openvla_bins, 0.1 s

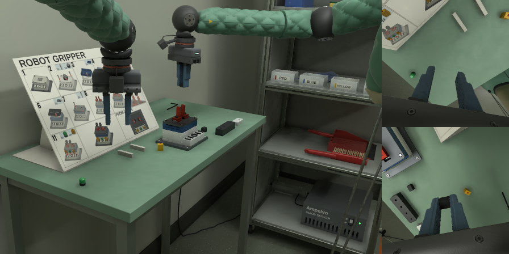R -26 -149 1317, -5 95 32, -72 -25 65, 16. L -179 -18 954, -4 95 32, 99 -1 15, 35. Base. Camera 1224, 4 -95 -32

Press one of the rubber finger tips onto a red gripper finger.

127 135 108 127 119 124 0 128 128 128 128 128 128 82 128 128 128
